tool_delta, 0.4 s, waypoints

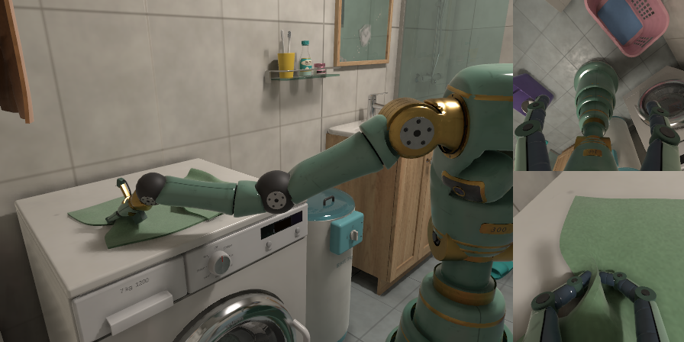R -337 344 754, -69 57 44, 54 0 84, 3, tips 0 -10 94, 0 4 92. L 415 182 324, 0 100 0, -100 0 7, 83, tips 0 50 96, 0 -49 97. Camera 1204, -1 30 95, 100 3 0

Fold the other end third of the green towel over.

R499500502500500500502t500500502i500502503 L500500500500500500500
